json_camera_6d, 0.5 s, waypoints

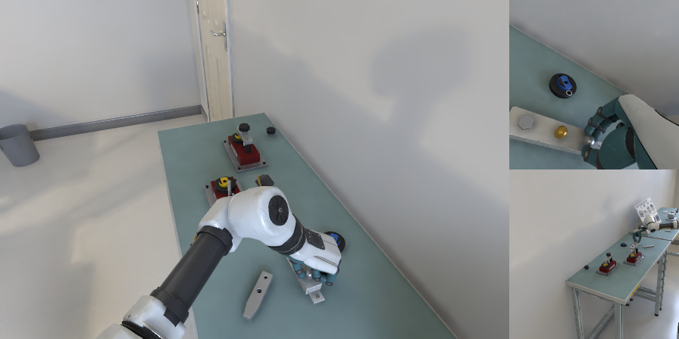R 112 203 569, 0 79 61, 100 -6 8, 12, tips 15 29 124, 24 57 125, 7 55 126, -10 40 66, -21 39 60. Base. Camera 548, 0 -79 -62
{"arm": {"position": [0.112, 0.203, 0.569], "rotation": [-0.097, -0.608, 0.788, 0.995, -0.061, 0.076], "gripper": 0.012, "thumb": [0.015, 0.029, 0.124], "index": [0.024, 0.057, 0.125], "middle": [0.007, 0.055, 0.126], "ring": [-0.010, 0.040, 0.066], "little": [-0.021, 0.039, 0.060]}, "base": [0.000, 0.000, 0.000]}

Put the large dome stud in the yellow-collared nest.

{"arm": {"position": [0.105, 0.172, 0.556], "rotation": [-0.123, -0.608, 0.784, 0.992, -0.078, 0.095], "gripper": 0.000, "thumb": [0.015, 0.038, 0.122], "index": [0.023, 0.050, 0.124], "middle": [0.006, 0.052, 0.124], "ring": [-0.010, 0.040, 0.061], "little": [-0.021, 0.039, 0.057]}, "base": [0.000, 0.000, 0.000]}
